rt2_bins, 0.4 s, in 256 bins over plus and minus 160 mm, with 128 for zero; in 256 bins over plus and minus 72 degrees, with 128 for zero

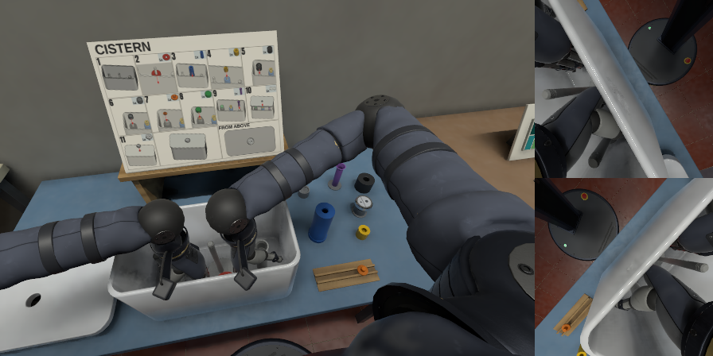R 305 -137 131, -16 -72 -68, 12 67 -73, 90, tips 14 34 127, 24 127 113, 10 149 107, -16 131 110, -35 119 90. L 358 84 106, 5 64 -77, 19 75 64, 69, tips 15 -36 124, 25 -136 106, 4 -104 126, -13 -104 122, -28 -101 104. Base. Head -26 49. Camera 120 -34 670, 59 -28 -76, -44 -90 0

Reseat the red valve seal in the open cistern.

0 129 128 153 128 129 128 13 128 128 128 128 128 128 119 127 128 128 128 128 128 128 128 128 127 150 128 129 128 69 128 128 128 130 128 128 128 128 128 128 128 128 128 128 128 128 128 128 128 128
